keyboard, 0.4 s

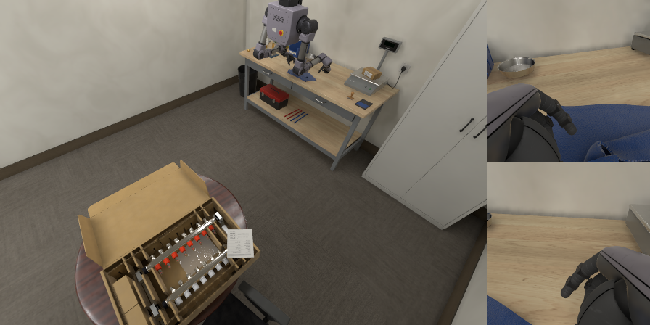R 823 1060 2200, -31 84 44, 88 7 48, 28, tips 14 17 124, 23 76 126, 5 44 74, -11 40 66, -27 38 60. L 540 1072 2408, 36 84 -42, -76 0 -65, 29, tips 15 -16 125, 23 -76 125, 5 -43 74, -11 -40 66, -27 -38 59. Base. Camera 1338, 1 75 66, 100 -1 0

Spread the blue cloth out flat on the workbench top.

L> d48 r6 w49 k2 e1 j3
